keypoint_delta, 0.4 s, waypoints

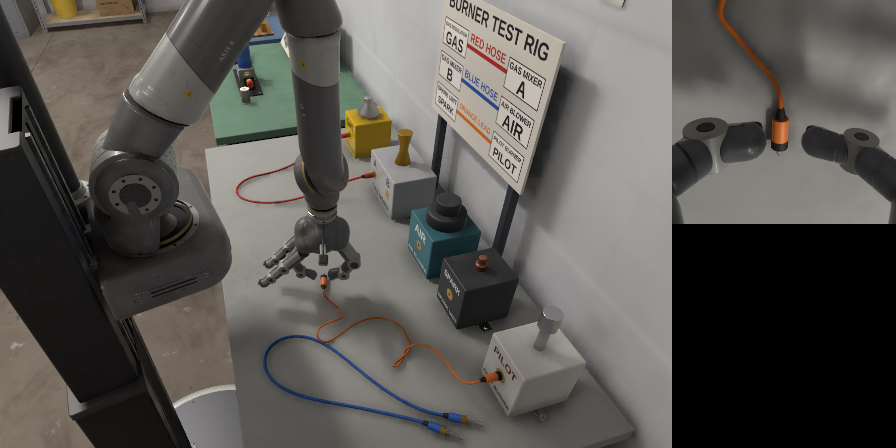R -43 755 730, -3 100 0, -100 -3 0, 22, tips 0 -24 158, 30 125 157, 0 22 160, -30 122 160. Base. Camera 804, -1 64 77, 100 2 0

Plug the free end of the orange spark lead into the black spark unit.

R500542499505500501496500500t500500500i500500500m500500500r500504496 B500500500
